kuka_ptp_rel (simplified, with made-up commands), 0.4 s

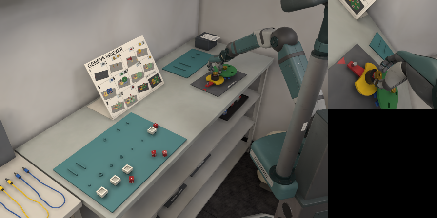R joints -10 39 87 11 -21, 732 126 79, 16 -19 -97, 89 45 6, 33, tips 15 24 124, 24 71 125, 6 73 124. Torso joints 592. Base. Camera -690 740 960, 78 -17 -60, -22 -98 -1

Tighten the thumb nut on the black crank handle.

PTP_REL {A1 -0.01, A2 0.35, A3 -0.09, A4 -0.24, A5 0.01}
GRIP(34.6)
SET_thumb({thumb_x 0.0, thumb_y 2.0, thumb_z 0.5})
SET_index({index_x 0.0, index_y -1.6, index_z -0.2})
SET_middle({middle_x 0.0, middle_y -3.7, middle_z 0.4})
